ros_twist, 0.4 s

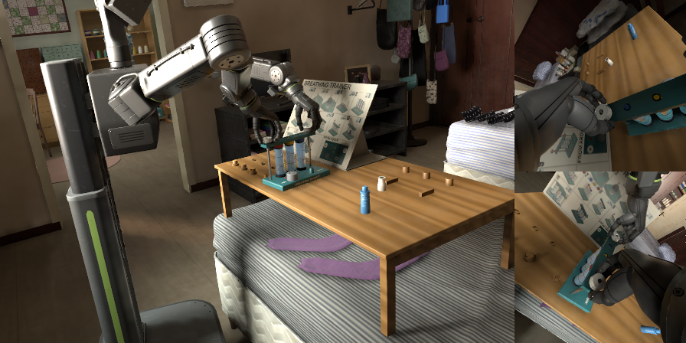R 442 -97 374, -3 -1 -100, 95 30 -3, 30, tips 12 19 105, 18 62 105, 3 61 105, -11 58 102, -23 60 92. L 604 -42 373, -1 3 -100, -61 79 3, 31, tips 14 -16 104, 20 -60 106, 5 -59 105, -8 -34 50, -18 -33 45. Base. Camera 107 -1346 698, 22 92 -31, 96 -26 -10

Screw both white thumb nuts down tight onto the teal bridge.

right_twist: {linear: {x: 0.001, y: -0.002, z: -0.001}, angular: {x: 0.00, y: 0.01, z: 1.67}}
right_gripper: {position: 0.034}
right_thumb: {thumb_x: 0.000, thumb_y: 0.000, thumb_z: 0.000}
right_index: {index_x: 0.000, index_y: 0.000, index_z: 0.000}
right_middle: {middle_x: 0.000, middle_y: 0.000, middle_z: 0.000}
right_ring: {ring_x: 0.000, ring_y: 0.000, ring_z: 0.000}
right_little: {little_x: 0.000, little_y: 0.000, little_z: 0.000}
left_twist: {linear: {x: 0.000, y: -0.002, z: 0.001}, angular: {x: -0.01, y: -0.01, z: 1.68}}
left_gripper: {position: 0.034}
left_thumb: {thumb_x: 0.000, thumb_y: -0.005, thumb_z: 0.000}
left_index: {index_x: 0.000, index_y: 0.004, index_z: 0.002}
left_middle: {middle_x: 0.003, middle_y: 0.002, middle_z: 0.000}
left_ring: {ring_x: 0.000, ring_y: 0.000, ring_z: 0.009}
left_little: {little_x: 0.001, little_y: 0.001, little_z: 0.009}
cmd_vel: {linear: {x: 0.000, y: 0.000}, angular: {z: 0.000}}
